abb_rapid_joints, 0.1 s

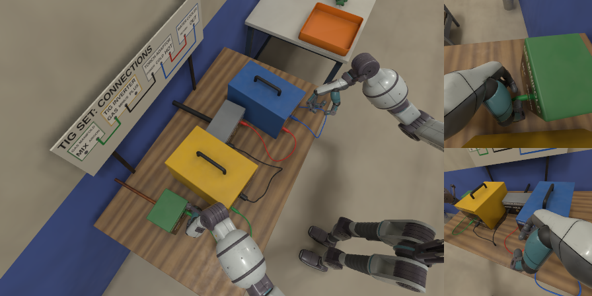R joints 18 42 12 116 76 -92 32, 532 -327 268, -24 61 -75, 97 10 -23, 15, tips 24 34 133, 26 83 135, 9 55 94. L joints 56 36 -51 76 35 -81 140, 838 317 59, 47 -37 -80, 10 -88 47, 11, tips 24 -36 133, 26 -81 135, 9 -54 93. Torso joints 561. Base. Camera 648 390 1211, 19 -35 -92, -88 -48 0
T_ROB_R: MoveAbsJ [17.8,41.6,11.8,116.1,76.3,-92.2,32.2], vmax, fine, tool0;
T_ROB_R: g_MoveTo 14.6;
T_ROB_R: Set_thumb [24.1,33.6,133.3];
T_ROB_R: Set_index [25.8,82.5,135.2];
T_ROB_R: Set_middle [8.7,54.8,93.6];
T_ROB_L: MoveAbsJ [56.2,36.4,-51.4,76.1,34.9,-80.9,139.7], vmax, fine, tool0;
T_ROB_L: g_MoveTo 11.3;
T_ROB_L: Set_thumb [24.4,-35.9,132.9];
T_ROB_L: Set_index [26.2,-80.9,135.4];
T_ROB_L: Set_middle [8.9,-54.3,92.6];
Set_torso [560.9];
Set_base [0.0,0.0,0.0];

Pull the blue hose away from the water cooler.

T_ROB_R: MoveAbsJ [16.0,41.5,13.2,117.5,74.8,-91.2,33.3], vmax, fine, tool0;
T_ROB_R: g_MoveTo 10.9;
T_ROB_R: Set_thumb [24.6,35.6,133.2];
T_ROB_R: Set_index [25.8,78.7,135.2];
T_ROB_L: MoveAbsJ [55.9,40.6,-49.9,82.5,38.4,-83.5,137.2], vmax, fine, tool0;
T_ROB_L: g_MoveTo 11.7;
T_ROB_L: Set_thumb [24.6,-35.7,133.0];
T_ROB_L: Set_index [25.6,-81.7,134.9];
T_ROB_L: Set_middle [8.9,-54.2,92.0];
Set_base [0.0,0.2,0.0];
